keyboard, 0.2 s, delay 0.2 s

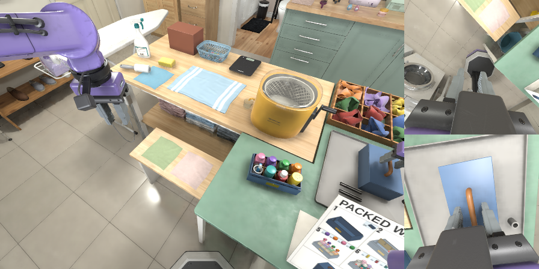R 744 635 357, 11 97 21, 88 0 -47, 40. L -220 347 326, 0 100 0, 100 0 0, 31. Base. Head 0 52. Camera 740, 0 79 62, 100 0 0

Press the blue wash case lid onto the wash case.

R> a1 f4
